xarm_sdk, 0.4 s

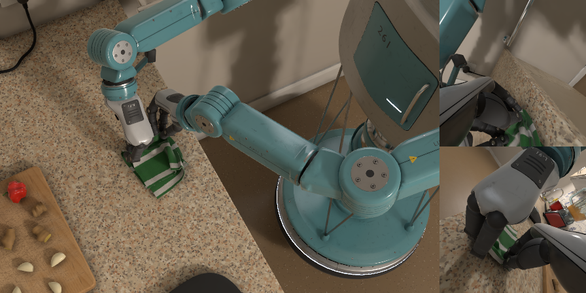R 630 -119 923, 21 1 -98, -1 100 0, 0, tips 15 39 126, 22 51 126, 3 49 126. L 559 -132 924, 34 3 -94, -9 100 0, 0, tips 15 -39 124, 21 -54 126, 4 -53 125. Camera 788 434 2094, -24 -37 -90, -88 47 4
right.set_servo_cartesian([630.2, -119.0, 923.0, 179.8, 12.0, -179.2])
right.set_gripper_position(0)
right.move_thumb(14.8, 39.3, 126.2)
right.move_index(22.2, 51.0, 125.9)
right.move_middle(3.1, 48.8, 125.9)
left.set_servo_cartesian([558.9, -132.4, 923.9, 180.0, 19.8, -175.0])
left.set_gripper_position(0)
left.move_thumb(14.6, -39.4, 124.5)
left.move_index(21.2, -53.8, 125.7)
left.move_middle(3.9, -53.5, 125.4)

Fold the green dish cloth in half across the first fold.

right.set_servo_cartesian([630.2, -118.8, 923.1, 179.8, 12.0, -179.2])
right.set_gripper_position(3)
right.move_thumb(15.9, 56.0, 120.4)
right.move_index(20.0, 39.8, 121.1)
right.move_middle(4.1, 43.2, 122.9)
left.set_servo_cartesian([552.0, -129.4, 946.0, 179.9, 20.3, -175.0])
left.set_gripper_position(128)
left.move_thumb(15.1, -34.0, 124.1)
left.move_index(21.1, -59.7, 124.9)
left.move_middle(4.0, -59.5, 125.3)
